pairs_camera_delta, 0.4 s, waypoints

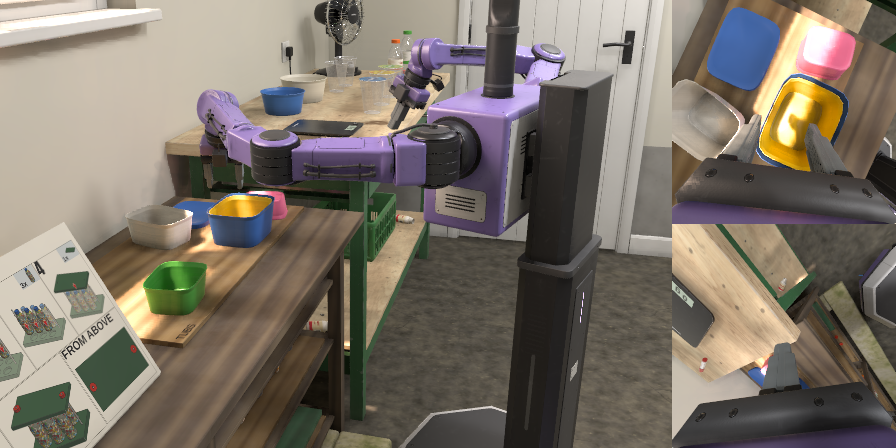R 156 -269 1939, -39 80 47, 63 60 -49, 0. L -269 -103 1746, -2 74 67, 100 3 0, 62. Base. Camera 1411, -1 -94 -35

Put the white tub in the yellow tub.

R: position x=-1 y=+0 z=+0 grip=+1 | L: position x=-90 y=-6 z=-15 rotation rx=+4.4 ry=-33.1 rz=-8.5 | base forward=+0 left=+0 turn_left=+0.0
